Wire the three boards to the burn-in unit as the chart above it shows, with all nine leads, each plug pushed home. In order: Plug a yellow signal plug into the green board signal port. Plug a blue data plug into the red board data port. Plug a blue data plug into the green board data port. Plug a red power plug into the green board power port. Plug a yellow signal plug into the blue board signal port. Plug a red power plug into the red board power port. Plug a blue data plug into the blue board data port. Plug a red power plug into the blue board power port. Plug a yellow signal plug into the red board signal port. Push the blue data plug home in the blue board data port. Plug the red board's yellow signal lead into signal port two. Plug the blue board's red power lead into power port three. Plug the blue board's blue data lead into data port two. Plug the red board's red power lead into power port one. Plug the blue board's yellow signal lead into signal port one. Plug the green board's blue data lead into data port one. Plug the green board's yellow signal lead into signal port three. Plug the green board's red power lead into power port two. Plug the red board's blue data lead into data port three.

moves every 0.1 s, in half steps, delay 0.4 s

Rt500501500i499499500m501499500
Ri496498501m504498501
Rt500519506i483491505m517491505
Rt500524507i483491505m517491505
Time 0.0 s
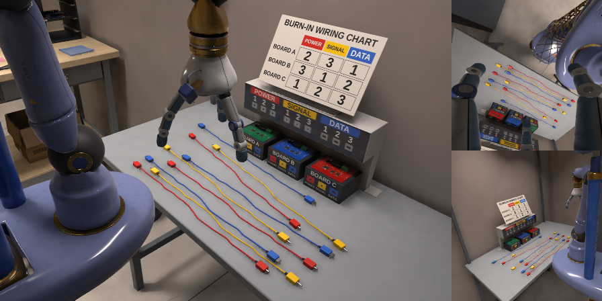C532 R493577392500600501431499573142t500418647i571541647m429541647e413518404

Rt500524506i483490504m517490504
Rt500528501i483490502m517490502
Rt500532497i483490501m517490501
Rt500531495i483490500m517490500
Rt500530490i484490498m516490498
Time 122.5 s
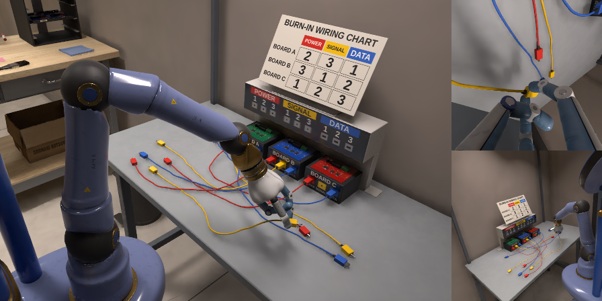C532 R541653425553584490583446483023t500528601i514504644m486505644e439563410

R528504562503462499500
R528504562503462499500
R529506558501462498500
R531510555501462498500
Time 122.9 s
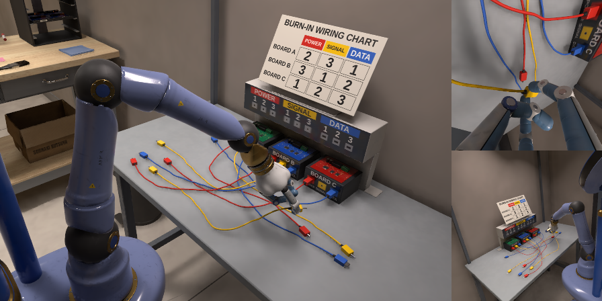C532 R547654438554584505584446506023t500528601i514504644m486505644e444564415

R533518549503464499500
R535524545503464499500
R535528539503464499500
R534528532503468499500
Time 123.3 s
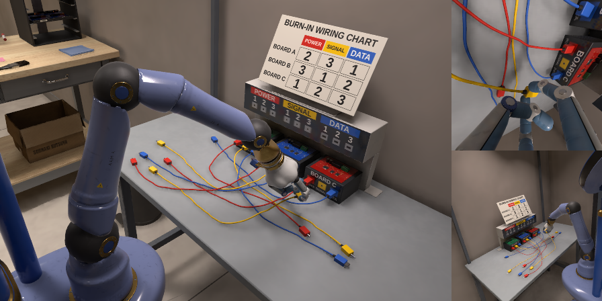C532 R552655450551584518580446526023t500528601i514504644m486505644e450566417

R529526523503476499500
R522520516502482501500
R513512510502488501500
R508508506501492498500
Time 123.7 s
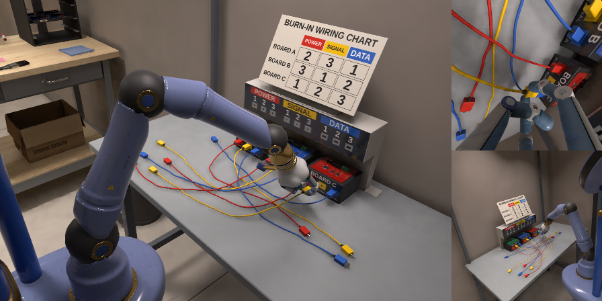C532 R559660460545584531570445546023t500528601i514504644m486505644e462571418

R504506502
hold
R500500500
hold
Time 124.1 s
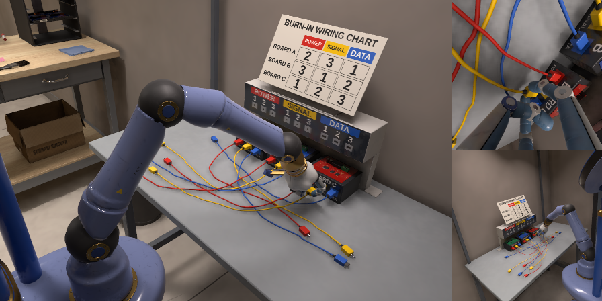C532 R564665465540583538562445555023t500528601i514504644m486505644e471575418

hold
R507498503501502503500
R512496507502506505500
R513498510502506505500
R512498512501504503500
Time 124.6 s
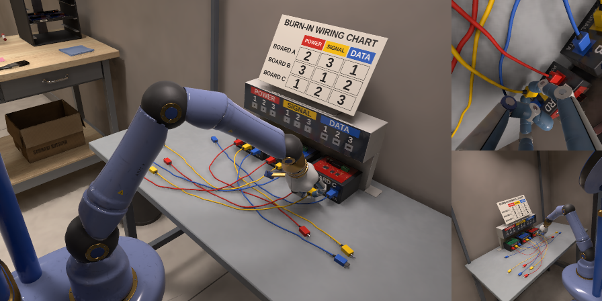C532 R564665465540583538561444556023t500528601i514504644m486505644e471575417

R513498510
R511500509
R509500508
R510498511
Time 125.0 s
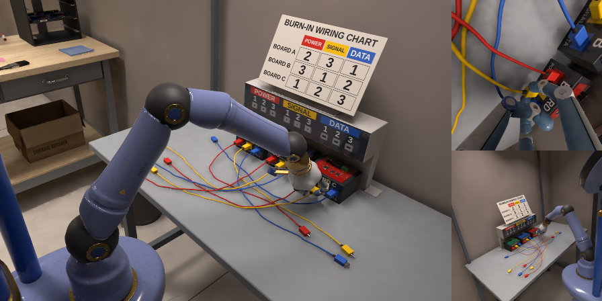C532 R566665467539584538565446553023t500528601i514504644m486505644e473576419

R514498513
R515500515
R516502518
R518500519
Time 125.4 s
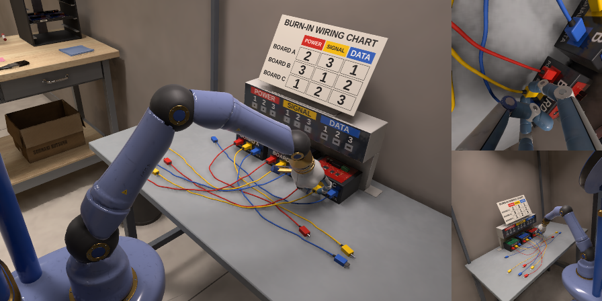C532 R569665468539584538565446553023t500528601i514503644m486505644e474578421

R518500519
R517502516
hold
hold
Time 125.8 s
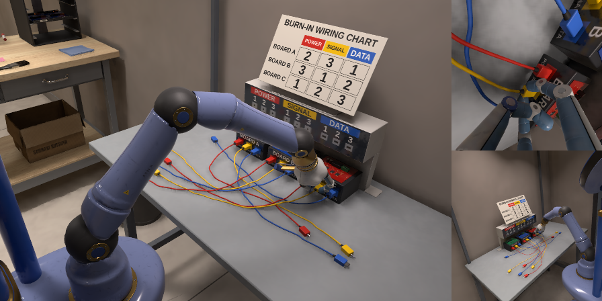C532 R571664471539584538565446553022t500528601i515499642m486500643e476580423

hold
R499502502
R493502495
R491502492
R491500492
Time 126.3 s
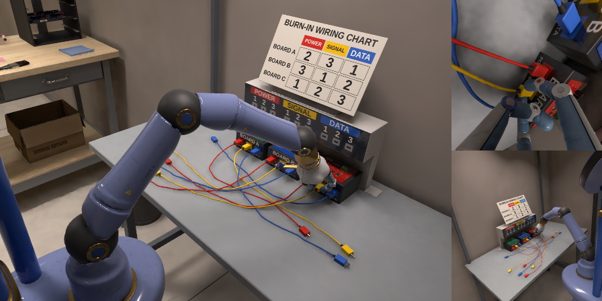C532 R573664472539584538565446553022t500528601i514496641m486498642e478582424

hold
hold
hold
Rt500499499i507504499m493504499
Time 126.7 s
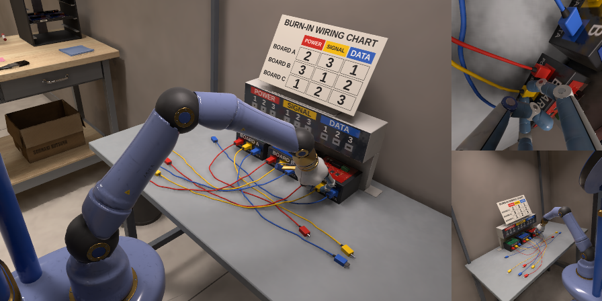C532 R571665471539584538565446553022t500528601i514501643m486504644e477580423

hold
R498498499t500500501i507504499
Ri508506500m492505500
Ri503504503m498503502
Rt500501501i499503503m501501502
Ri496501502m503500502
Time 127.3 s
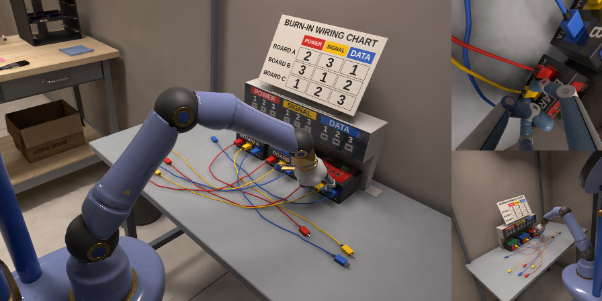C532 R571665471539584538565446553028t500527600i518505643m483508644e476580422

Rt500500501i497501501
hold
Ri499500501
Ri499500501
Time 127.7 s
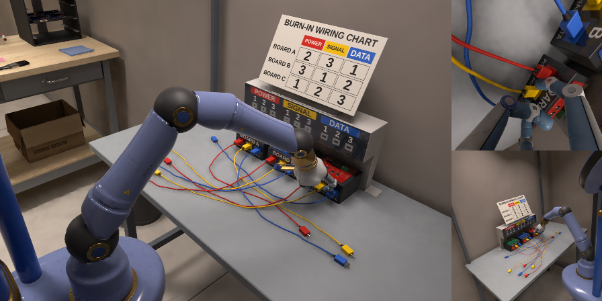C532 R571665471539584538565446553036t500528602i523511645m478512646e476580422

hold
R498498499
R495494496
R492486492
R484472482
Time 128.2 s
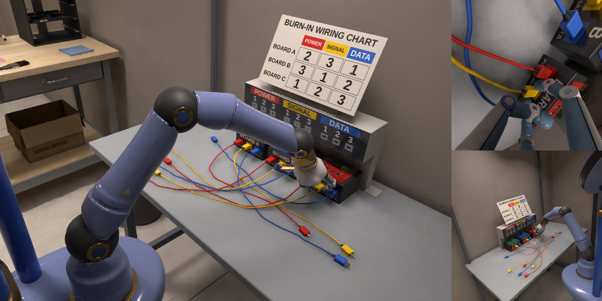C532 R571665471539584538565446553034t500528603i520511647m480511646e476580422

R471462472
R455452459
R442452458497498501500
R435462489
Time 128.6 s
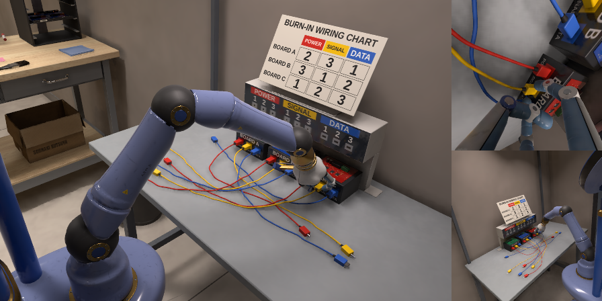C532 R570663469539584538565446553034t500528603i520511647m480511646e475579422

R436478533496496500500
R447500567
R462518579496498498500
R474532576
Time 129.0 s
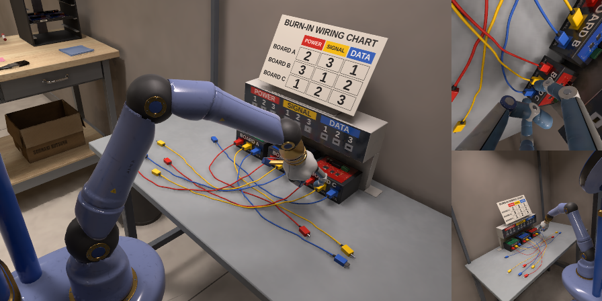C532 R559653462539584538565446554033t500528603i520511647m480511646e465571415

R481534564498498499500e504514541
R489528545e505512535
R492520534500498500500
R495512522
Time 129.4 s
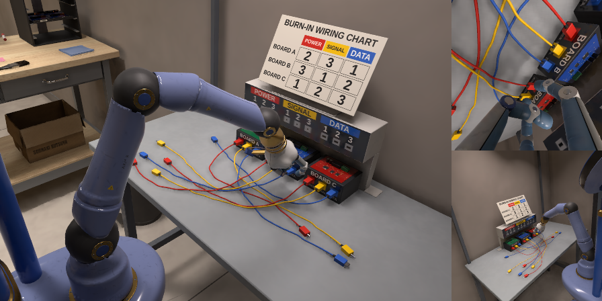C532 R549654476539584536563446556034t500528603i520511647m480511646e458569418

R496508514
R499504508
hold
hold
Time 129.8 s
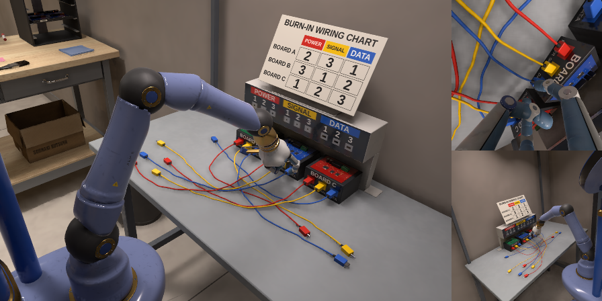C532 R546660485539585536563447557033t500528603i520511647m480511646e459572426

hold
hold
R497508501
R497516503499498502500
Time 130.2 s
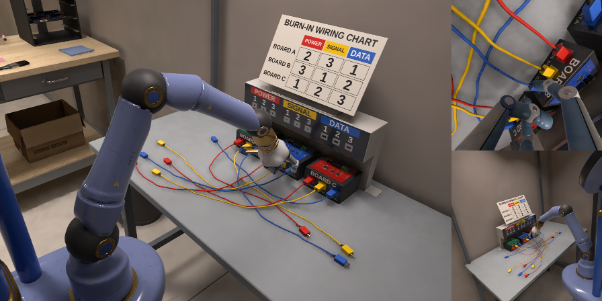C532 R546661486539585536562447557033t500528603i520511647m480511646e459572426

R500520504
R505520504
R505516504
R505510504
hold
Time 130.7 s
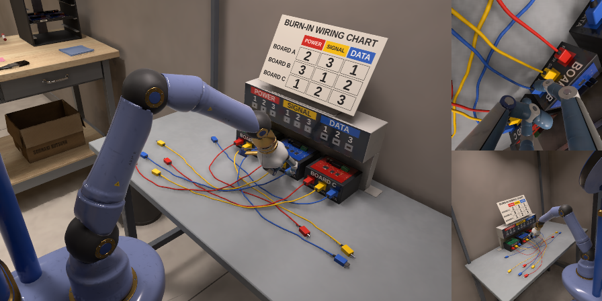C532 R546663487538585536562448558034t500528603i520511647m480511646e460573427

hold
hold
Ri491495499m509495499
Ri486492493m514492493
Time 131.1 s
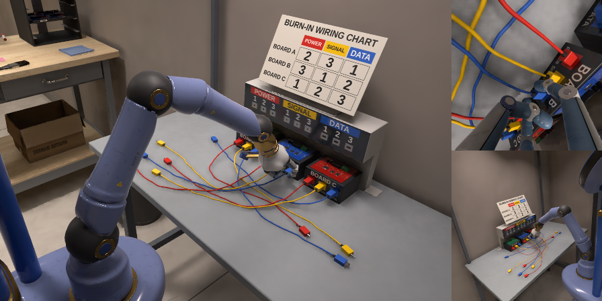C532 R547666487538585536562448558033t500528603i520511647m480511646e462574428

Ri486492493m514492493
R500500500i486492492m514492492
Ri488493492m512493493
Ri488493492m512494493
Ri487494491m512494492
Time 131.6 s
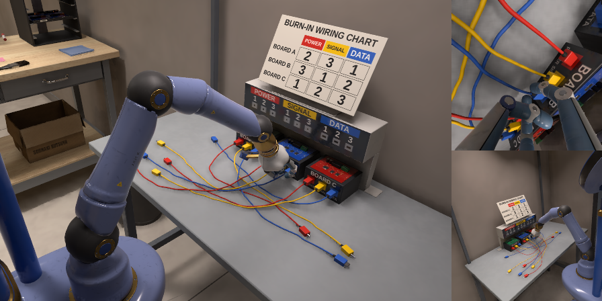C532 R547666487538585536562447558016t500528603i508505642m491505641e462574428

Rt500500497m513495492
Rm513495492
Ri487495491
hold
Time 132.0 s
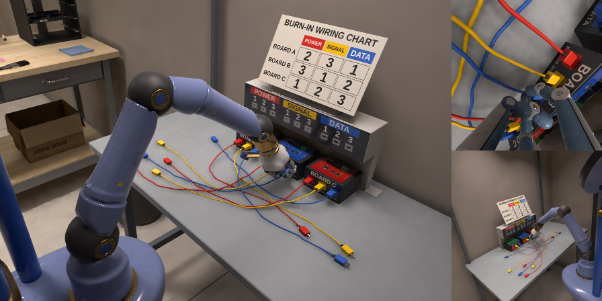C532 R547666488538585536562447558012t500528603i507502641m493502641e462574428

hold
Rt500500501m513495491
R502500501
R507500505t500500502
R511500509t500500502
R516498513t500500501
R516498513t500499498i486498492m516499490
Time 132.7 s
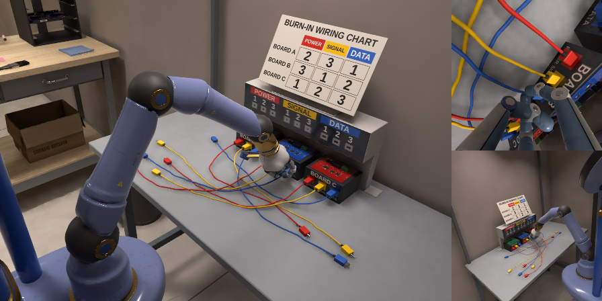C532 R547666488538585536562447558012t500528600i507501641m494501641e462574428

R515498511i483503491m517502491
R511500509i483504491m516504492
Ri483505492
hold
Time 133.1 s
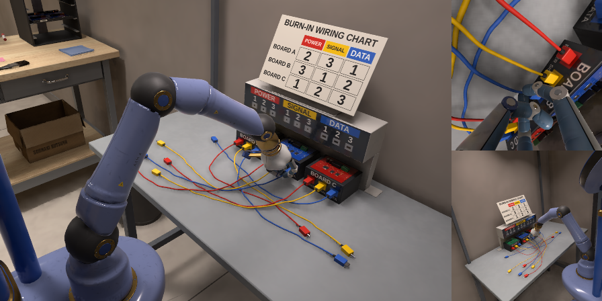C532 R549666490538585536562448558014t500528602i507494638m494495638e464576430

Rt500501501i484505493m516506493
R506500507
R498500499
R491500492
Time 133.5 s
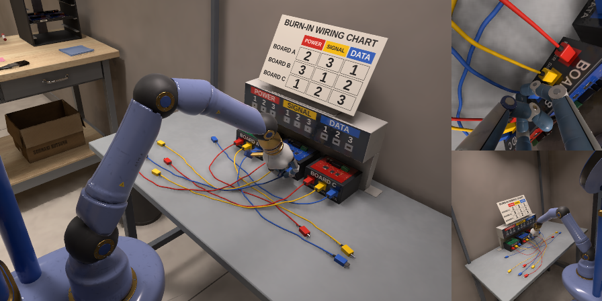C532 R550666490538585536563448558015t500528600i507493637m494493637e464576430

R485500489t500500501
R487500490t500499499m516502491
R492500492t500499498
hold
R497498497
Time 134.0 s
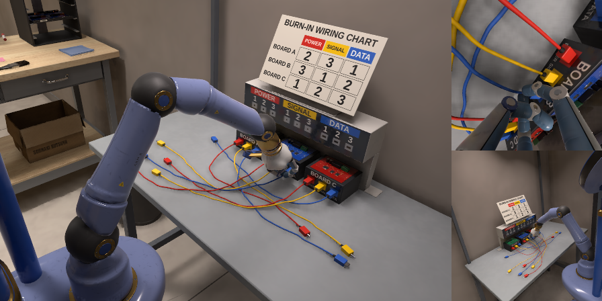C532 R548666489538585536562447558011t500528601i506499640m493499640e463575429

hold
Rt500501501i504505504m497505504
Rt500501502i512509506m488509506
Rm488508505
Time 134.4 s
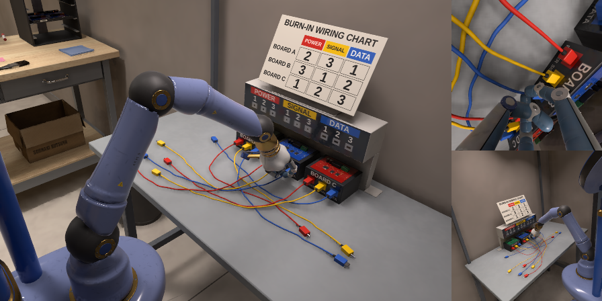C532 R548666488538585536562447558011t500527599i506501640m493501640e462574428

Rt500500502i510506503m490506503
hold
Rt500500498
hold
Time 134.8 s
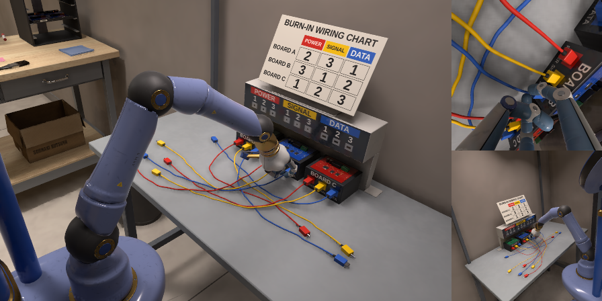C532 R547666487538585536562447558025t500528601i514508645m485508645e462574428

hold
hold
hold
R495494496t500500501
R490484489t500500502
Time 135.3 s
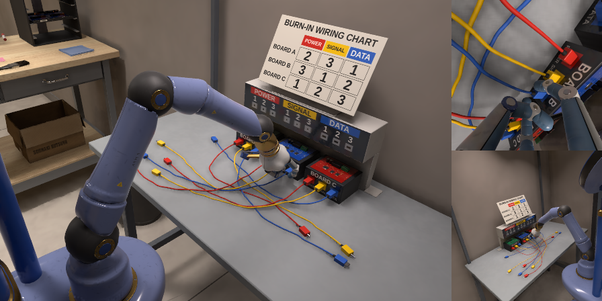C532 R547666487538585536562448558033t500528599i519511647m481511646e462574428

R479468478500496500500t500500502
R468456469500488500500t500500502
R455454457500478500500
R449456452500470500500
R440460463499464502500
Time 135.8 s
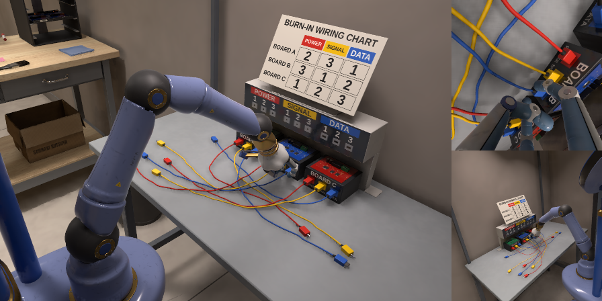C532 R546663486538585536562447558033t500528601i519511647m480511646e461573427

R433466480499462502500
R427472497499462502500
R423476508499462502500
R419478515499462502500
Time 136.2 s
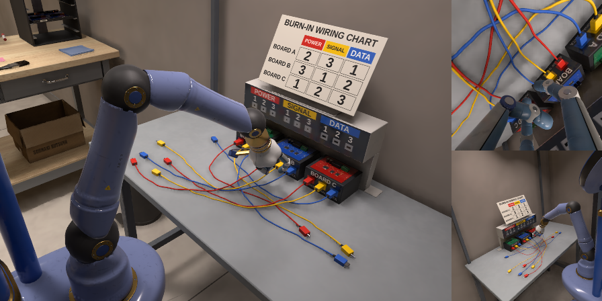C532 R534653477530585544548447570033t500528602i519511647m480511646e451565413

R419478517499462502500
R419478517501462503500
R420478518501462503500
R418478519499462502500
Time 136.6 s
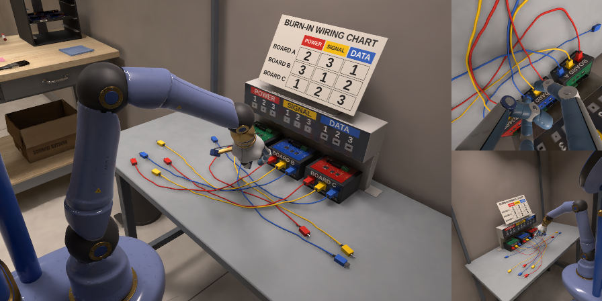C532 R517647478517585550527447580033t500528602i519511647m480511646e443563406

R418476519500462500500
R418476519500462500500
R420478520499462502500
R420478520499462502500
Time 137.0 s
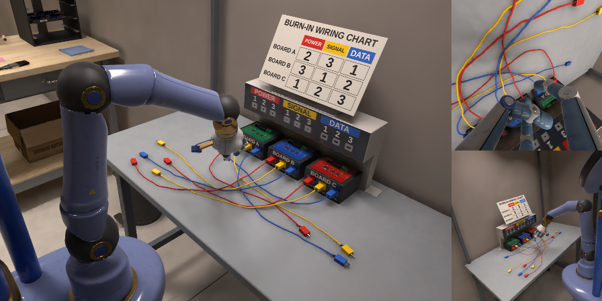C532 R499643481503585553505447585033t500528602i519511647m480511646e437561403

R420480520501460503500
R422488519501462503500
R427500519499462502500
R433518519499462502500
